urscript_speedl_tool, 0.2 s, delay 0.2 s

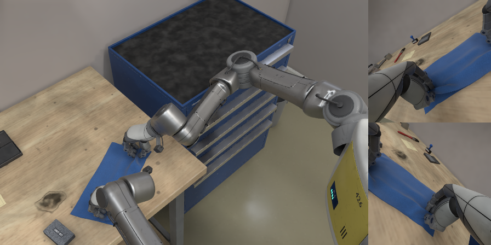R -146 1048 762, -1 100 0, -96 -1 29, 7, tips 18 43 131, 24 64 133, 6 68 134, -11 67 131. L -214 1048 555, -1 100 0, 96 1 -29, 6, tips 17 -42 131, 24 -62 133, 6 -68 134, -11 -66 131. Camera 1964, 1 76 65, 100 -1 0

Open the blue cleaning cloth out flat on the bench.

speedl(in_tool([0.000, 0.000, 0.000, 0.00, 0.00, 0.00]), a=5) # right
rq_move(216) # right
set_thumb([-0.001, -0.019, 0.009]) # right
set_index([-0.003, 0.006, 0.003]) # right
set_middle([0.000, 0.000, 0.000]) # right
set_ring([0.000, 0.000, 0.000]) # right
speedl(in_tool([0.000, 0.000, 0.000, 0.00, 0.00, 0.00]), a=5) # left
rq_move(221) # left
set_thumb([0.001, 0.011, 0.004]) # left
set_index([0.000, 0.000, 0.000]) # left
set_middle([0.000, 0.000, 0.000]) # left
set_ring([0.000, 0.006, 0.000]) # left
